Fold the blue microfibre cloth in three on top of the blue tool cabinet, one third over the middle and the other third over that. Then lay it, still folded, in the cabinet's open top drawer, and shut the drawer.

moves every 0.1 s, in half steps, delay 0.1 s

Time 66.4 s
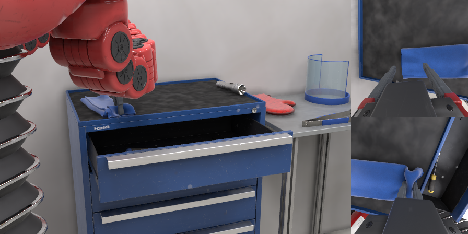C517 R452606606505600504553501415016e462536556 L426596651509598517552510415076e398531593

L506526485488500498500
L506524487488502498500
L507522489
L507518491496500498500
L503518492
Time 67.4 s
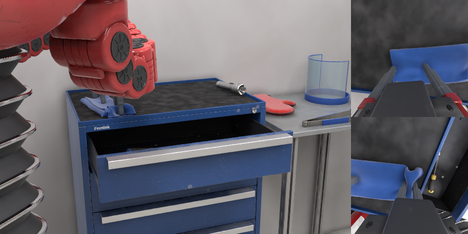C517 R452606606505600504553501415016e462536556 L428606647512599508551500414076e400535596

hold
L501502496
hold
hold
hold
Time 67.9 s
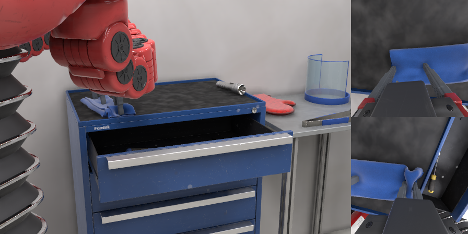C517 R452606606505600504553501415016e462536556 L428606647513599507551499414076e400535596

L501504494500500500496
L501504494500500500490
L501504494500500500490
L503502494500500500496
L503504492
L503502490500500500494
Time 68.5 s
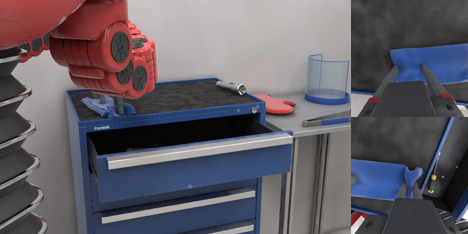C517 R452606606505600504553501415016e462536556 L428607647513599507551499414063e400535596

L503504490
L503504490500500500495
L503502490
L505502491500500500494
L505502491
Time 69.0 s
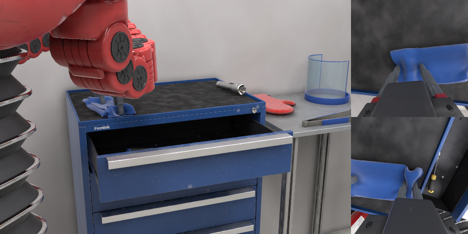C517 R452606606505600504553501415016e462536556 L429607646513599507551499414053e399536595

L505502493502500500496
L505502491
L505502491500500500494
L507502489
L505502491500500500495
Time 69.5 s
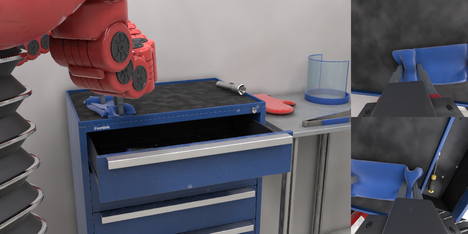C517 R452606606505600504553501415016e462536556 L430606644513599508551500414039e399537594

L507504489
L505504489500500500495
L505504489
L505504491498500502495
L505504491
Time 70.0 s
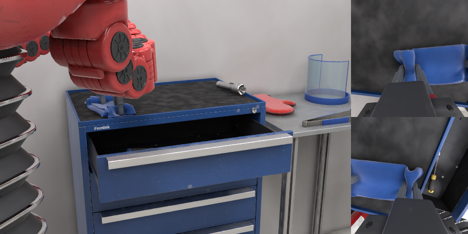C517 R452606606505600504553501415016e462536556 L431606643513599508551500414030e399538593

L503502490500500500494
L503502490
L503502490500500500490
hold
L503504492498500500492
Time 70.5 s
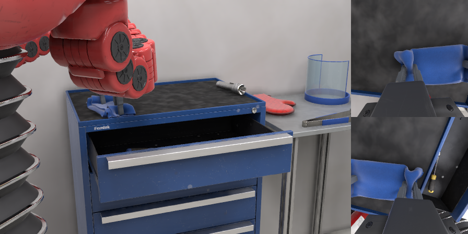C517 R452606606505600504553501415016e462536556 L431606642513599508551500414017e399538592

hold
L503504494500500500493
L503504492500502502493
L503504492500500502493
hold
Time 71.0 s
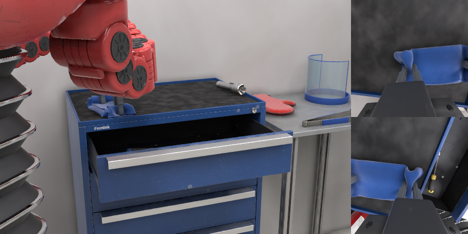C517 R452606606505600504553501415016e462536556 L431606642513599508551500414014e399538592

L501504494498500500500
hold
hold
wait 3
R503498494500502500500 L503498494
R505492495 L503492494
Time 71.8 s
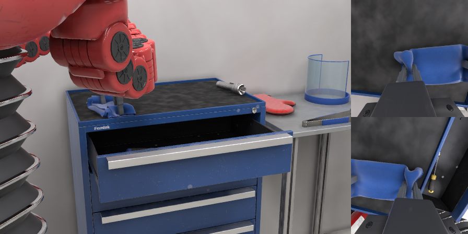C517 R452606606505600504553501415016e462536556 L431606642513599507551500414014e400538592

R504488497 L503486494
R504484497 L503482494500498500500
R504482497 L503480494
R505480495 L503480494500498502500
R509478493500498500500 L505478493500498502500
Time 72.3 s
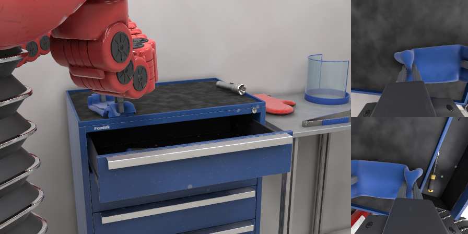C517 R452604606505600504552501415015e462535556 L432604641512599507552500414013e400537592

R511478493 L505478491500496502500
R511478495500496500500e508476503 L505478491
R509478495500496500500 L503478490500494500500
R509480493500494500500e508472501 L503480490
R511484491500494500500 L505486489500494502500e508492501
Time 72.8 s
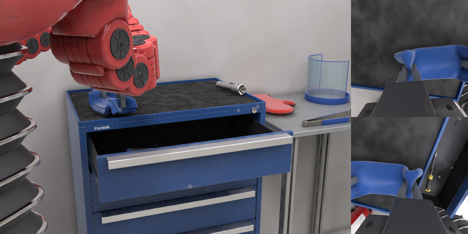C517 R454599606505600504554501416015e464531555 L433599640511599507554500416013e401533591

R513486492500492500500 L508486487500492502500
R515490492500492500500 L510490485498492502500
R513492494
L503492494500496500500
hold
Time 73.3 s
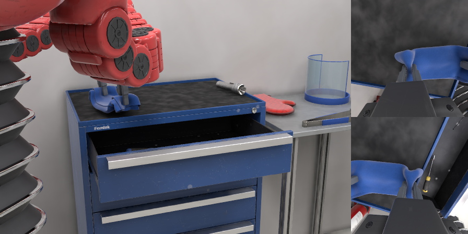C517 R456597605504600504558501418015e466528554 L434597638510599507558499418013e402533590

hold
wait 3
R502498498
hold
hold
hold
